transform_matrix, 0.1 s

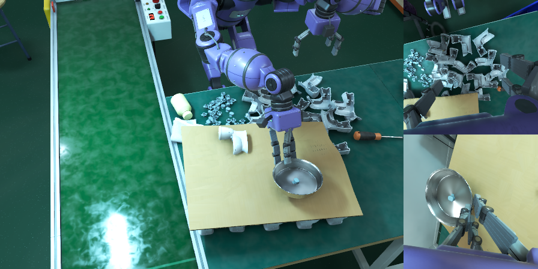R 938 -112 172, 54 3 -84, -83 -9 -54, 2. L 559 126 251, -1 0 -100, 0 100 0, 128. Camera 1582 -553 1185, -61 16 -78, 23 97 1
right matrix: 0.095 -0.834 0.544 0.938 -0.995 -0.094 0.030 -0.112 0.026 -0.544 -0.839 0.172; gripper: 0.002
left matrix: -1.000 0.000 -0.007 0.559 0.000 1.000 -0.002 0.126 0.007 -0.002 -1.000 0.251; gripper: 0.128

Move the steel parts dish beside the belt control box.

right matrix: 0.098 -0.833 0.545 0.901 -0.995 -0.094 0.036 -0.115 0.022 -0.545 -0.838 0.186; gripper: 0.000
left matrix: -1.000 0.000 0.001 0.558 0.000 1.000 0.003 0.126 -0.001 0.003 -1.000 0.251
